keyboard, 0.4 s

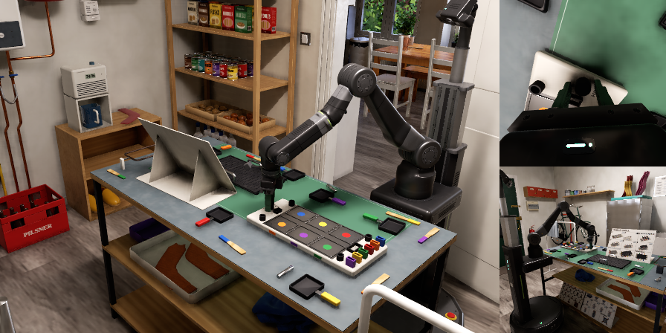R 80 830 1534, 0 100 0, 27 0 96, 44. Base. Camera 875, 0 40 92, 100 -1 0

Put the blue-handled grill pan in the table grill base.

> r17 w2
